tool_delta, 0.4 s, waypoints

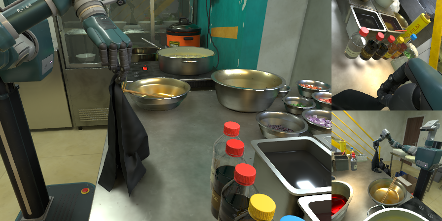R -109 165 541, 1 100 0, 73 -1 -68, 0, tips 16 42 124, 23 47 124, 6 49 126, -10 43 56, -22 42 51. Camera 1253, 0 43 91, 100 0 0

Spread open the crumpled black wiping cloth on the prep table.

R477466465500500464500t504539476i494484491m497480486r500500500l500500500
